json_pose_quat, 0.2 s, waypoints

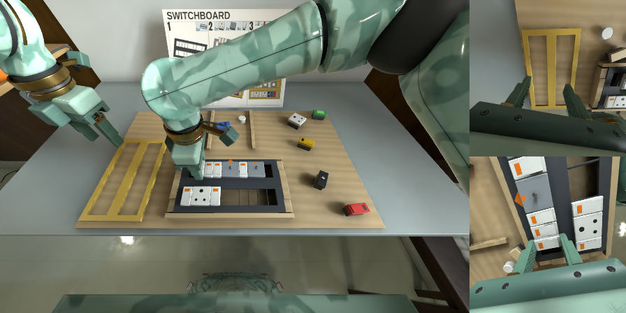R 426 90 858, 0 0 -100, -100 0 0, 44. L 460 302 929, 0 0 -100, -26 -97 0, 60. Base. Head 0 54. Camera 215 0 1198, 58 0 -81, 0 -100 0
{"right": {"position": [0.426, 0.090, 0.858], "rotation": [0.001, 0.707, -0.707, 0.002], "gripper": 0.044}, "left": {"position": [0.460, 0.302, 0.929], "rotation": [0.001, 0.992, -0.129, 0.002], "gripper": 0.060}, "base": [0.000, 0.000, 0.000], "head": [0.000, 0.950]}

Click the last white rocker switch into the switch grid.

{"right": {"position": [0.426, 0.090, 0.849], "rotation": [0.000, 0.707, -0.707, 0.002], "gripper": 0.035}, "left": {"position": [0.461, 0.302, 0.929]}}
